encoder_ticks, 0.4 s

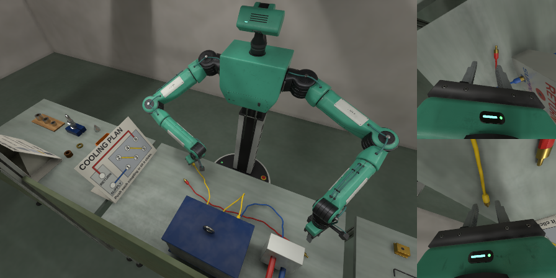R joints 56 39 -97 108 -119 94 15, 398 -221 44, -20 -33 -92, 86 -50 -1, 39. L joints 65 65 -88 89 69 -68 84, 589 501 127, 11 13 -99, 82 -58 1, 45. Torso joints 832. Base. Camera 1063 225 1138, -60 -30 -74, -43 90 -2
2682,2497,945,3276,693,3119,2222,39,2793,2786,1050,3056,2837,1277,3004,45,832,0,0,2048

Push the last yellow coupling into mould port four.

2661,2487,935,3241,674,3091,2215,34,2793,2786,1050,3056,2837,1277,3004,45,832,0,0,2048
